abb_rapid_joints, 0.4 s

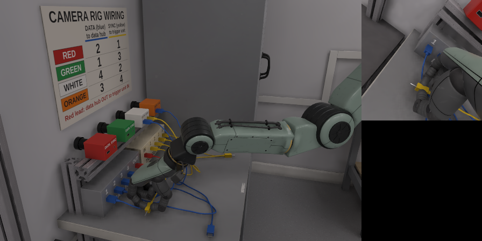R joints -46 36 60 -21 -65 35, 624 489 12, 1 0 -100, 97 24 1, 0, tips 22 42 128, 24 68 131, 8 52 84, -13 49 75. Torso joints 631. Camera 197 963 512, 53 -77 -36, -83 -56 0
MoveAbsJ [-45.8,36.3,60.4,-20.7,-65.3,35.0], vmax, fine, tool0;
g_MoveTo 0.0;
Set_thumb [21.9,42.5,128.3];
Set_index [24.4,68.3,130.6];
Set_middle [8.2,52.3,84.4];
Set_ring [-13.4,48.5,74.7];
Set_torso [630.8];

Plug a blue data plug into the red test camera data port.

MoveAbsJ [-46.2,33.2,71.5,-19.8,-73.0,32.4], vmax, fine, tool0;
g_MoveTo 0.3;
Set_thumb [23.3,52.0,123.6];
Set_index [26.1,58.7,125.7];
Set_middle [8.2,52.2,78.5];
Set_ring [-13.4,49.6,70.3];
